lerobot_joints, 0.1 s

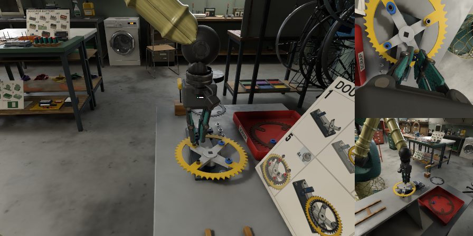R joints 151 -10 -43 120 36 -49 -98, 551 -478 974, 1 0 -100, -59 81 -1, 13. Torso joints 507. Base. Camera 75 -714 1312, 74 47 -48, 53 -85 0
{"j1.pos": 151.0, "j2.pos": -10.4, "j3.pos": -42.5, "j4.pos": 120.1, "j5.pos": 36.3, "j6.pos": -49.2, "j7.pos": -97.6, "grip.pos": 12, "t1.pos": 507.2, "forward.pos": 0.0, "left.pos": 0.0, "turn_left.pos": 0.0}

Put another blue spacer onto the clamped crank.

{"j1.pos": 151.1, "j2.pos": -10.4, "j3.pos": -42.1, "j4.pos": 121.4, "j5.pos": 36.3, "j6.pos": -48.4, "j7.pos": -97.8, "grip.pos": 10, "t1.pos": 507.2, "forward.pos": -0.3, "left.pos": 0.0, "turn_left.pos": 0.0}
